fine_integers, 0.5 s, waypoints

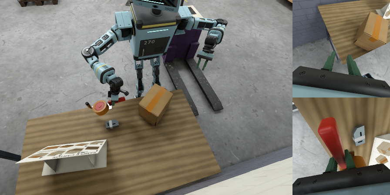R 495 -449 156, 9 -25 -96, 99 -11 12, 22. L 450 263 314, 52 -38 -76, -58 -81 0, 35. Base. Camera 1080 -409 1115, -50 19 -84, 28 96 5
49487,-44905,15632,21605,19117,-1479,2182,45001,26320,31428,26335,-8476,9606,3548,0,0,0

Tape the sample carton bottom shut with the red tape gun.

48485,-50982,10122,19560,19443,-4822,0,44980,26512,31374,26395,-8353,9595,3548,4,-6,-1
